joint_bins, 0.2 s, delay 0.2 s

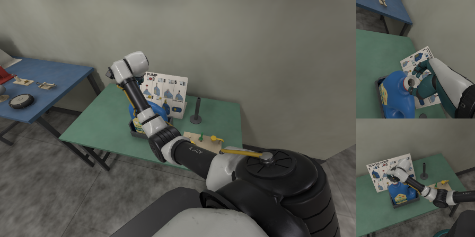R joints 47 -4 78 -8 -88 7, 645 -218 348, 0 0 -100, 99 -14 0, 35, tips 14 22 125, 24 71 126, 6 71 125, -10 40 59, -22 40 54. Torso joints 405. Base. Head -36 49. Camera 60 -49 804, 52 -39 -76, -59 -81 1

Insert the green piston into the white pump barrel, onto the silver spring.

130 128 129 128 125 128 90 128 128 128 128 128 128 128 128 128 128 128 128 128 128 128 128 128 128 128 128 128
